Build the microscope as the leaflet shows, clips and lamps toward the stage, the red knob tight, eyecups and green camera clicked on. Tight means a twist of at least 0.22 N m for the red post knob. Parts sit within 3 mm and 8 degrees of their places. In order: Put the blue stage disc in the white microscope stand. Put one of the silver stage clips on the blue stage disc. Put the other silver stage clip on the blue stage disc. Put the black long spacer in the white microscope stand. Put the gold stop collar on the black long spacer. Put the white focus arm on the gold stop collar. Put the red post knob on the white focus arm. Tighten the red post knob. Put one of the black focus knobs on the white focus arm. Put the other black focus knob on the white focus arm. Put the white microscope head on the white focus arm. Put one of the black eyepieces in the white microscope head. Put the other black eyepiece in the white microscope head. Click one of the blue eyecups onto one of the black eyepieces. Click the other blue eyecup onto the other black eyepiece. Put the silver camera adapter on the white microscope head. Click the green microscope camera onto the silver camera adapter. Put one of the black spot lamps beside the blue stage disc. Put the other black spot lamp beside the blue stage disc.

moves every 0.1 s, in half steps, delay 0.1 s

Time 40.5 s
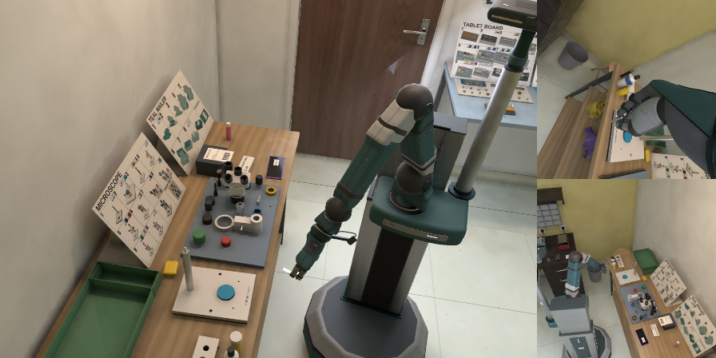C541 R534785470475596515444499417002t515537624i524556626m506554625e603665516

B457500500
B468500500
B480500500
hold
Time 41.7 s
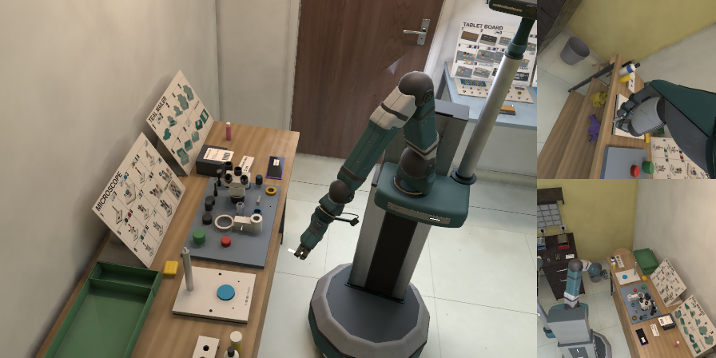C541 R535786486476596516442499419002t515537624i524556626m506554625e608666535

R381512501499512504500t501509497i498493497m501498499
R378516504500512503500t501511496i498492496m501497499
R377526505500512500500
R385544505499512499500m500497499
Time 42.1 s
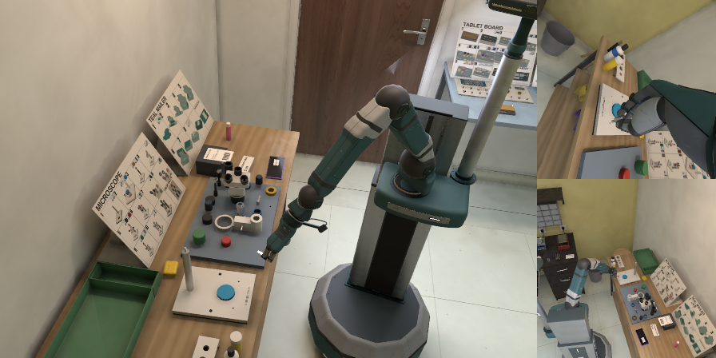C541 R509790486477596518435499424002t515538624i524556625m507554625e593674530

R399558506497514500500
R422566506496512501500
R445568503496508501500
R472564502
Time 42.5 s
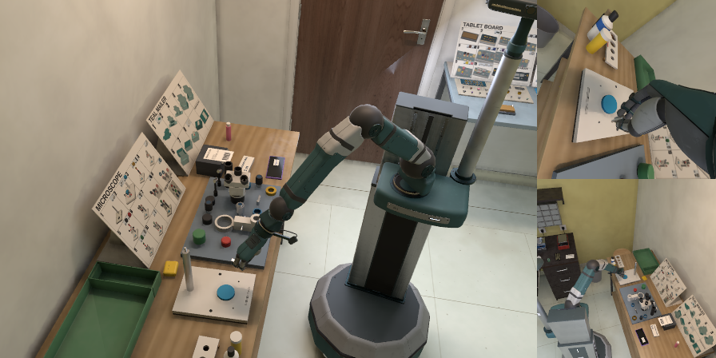C541 R490803487480596519428498431002t515538624i524556625m507554625e577688526

R492554500
R500536500
R500522500
R500510500
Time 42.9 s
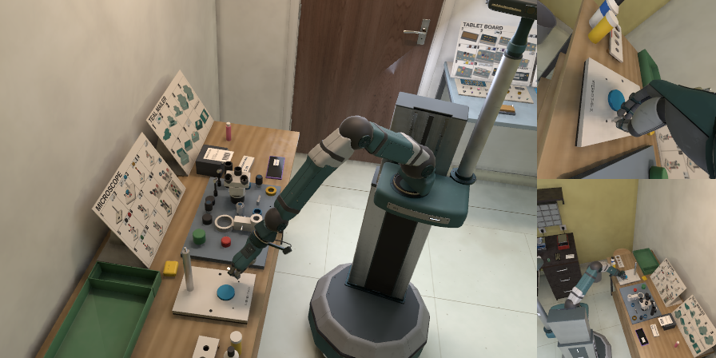C541 R487813487480596518427498431002t515538624i524556625m507554625e571696524

hold
R500500500500500500500
hold
hold
R501504501494506500500
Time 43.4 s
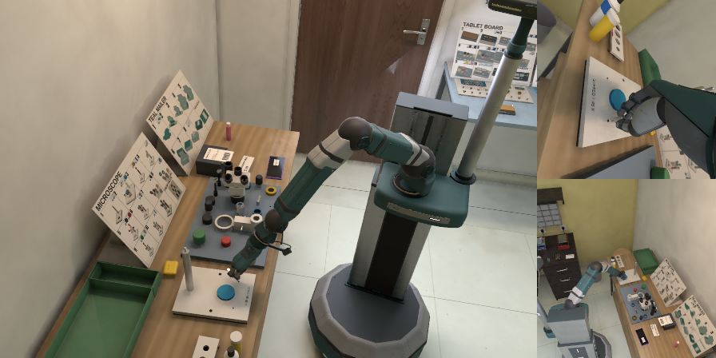C541 R487814487480596518427498431002t515538624i524556625m507554625e570697524

R503508500490510501500
hold
R500502500497502500500
hold
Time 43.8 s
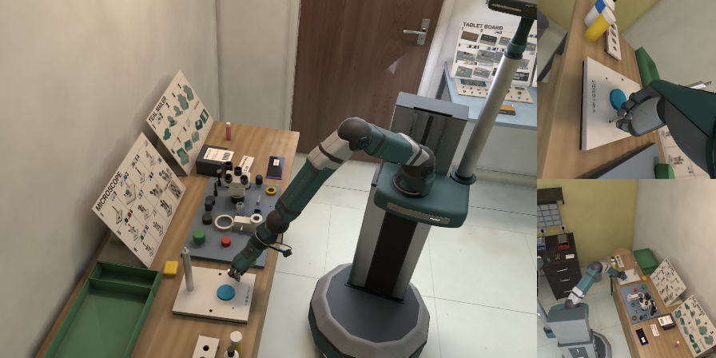C541 R487815487480597515424494435002t515538624i524556625m507554625e570698524

Rt502511497
R500502500
R500506500
R500510500
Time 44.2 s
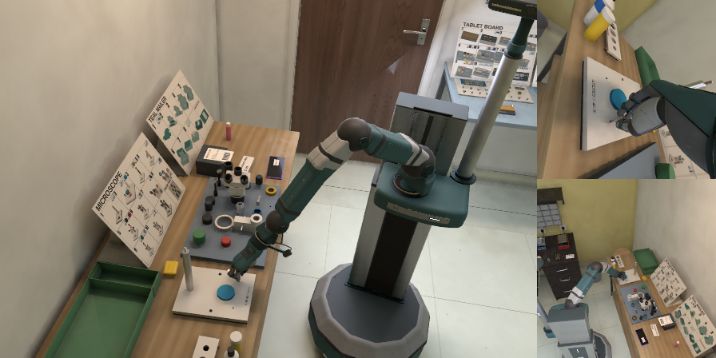C541 R487816487480597515424494435002t515538624i524556625m507554625e569698524

R500510500
R500508500
R500506500
hold
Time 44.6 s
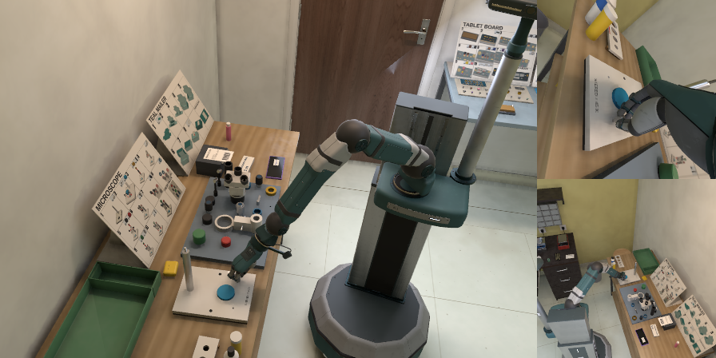C541 R487818487480597515424494435002t515538624i524556625m507554625e569699523

hold
hold
R500506500
R500514500
hold
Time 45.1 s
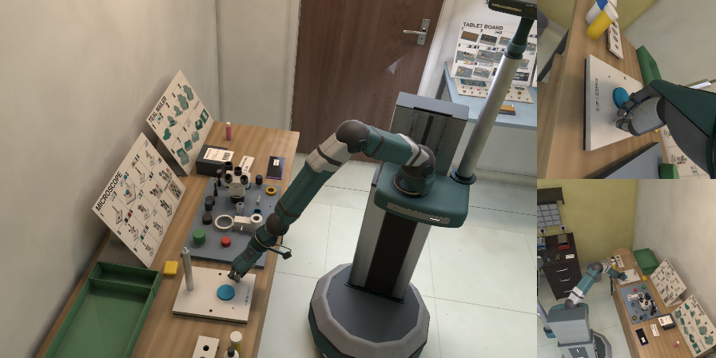C541 R487818487480597515424494435002t515538624i524556625m507554625e568700523

hold
R500502500
hold
Rt502508497i499494498
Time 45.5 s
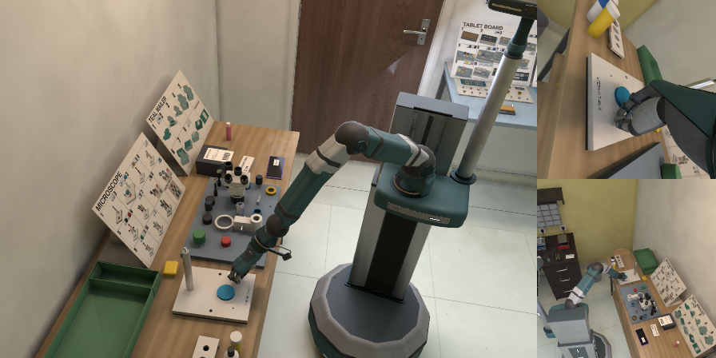C541 R487819487480597515424494435002t515538624i524556625m507554625e568701523

Rt501503499i500498499m500499499
R500500500t500499500i500501500m500501500
R500498500t500497500i500503500m500504500
R500496500t500495500i500505500m500506500
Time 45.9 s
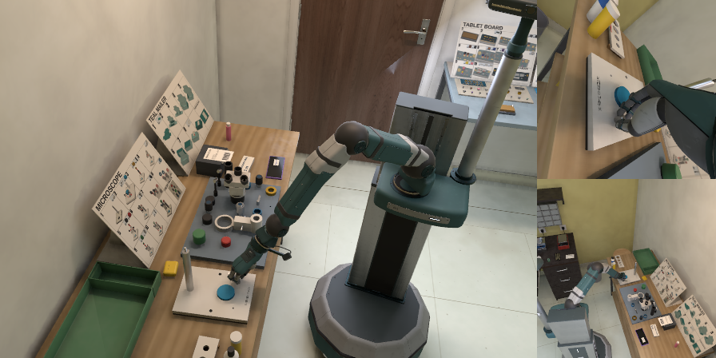C541 R487819487480597515424494435004t515537624i524557625m507554625e568701523

R500482500t500489500i500511500m500514500
R500468500t500491500i500509500m500511500
R500470500t500495500i500505500m500506500
R500482500
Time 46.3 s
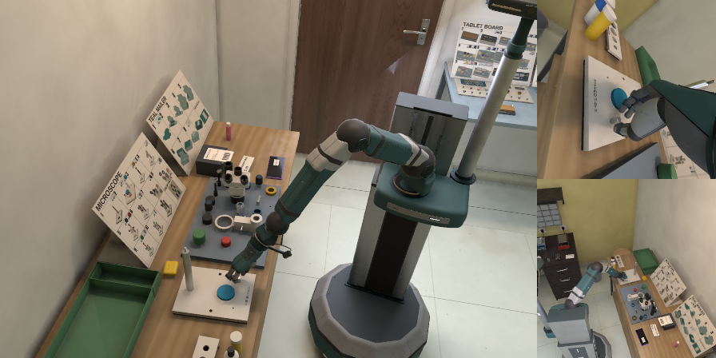C541 R487816487480597514424494435024t515528624i524567625m507567625e569698524

R500492500
hold
hold
R474496511479522504500t500493500i500506500m500506500
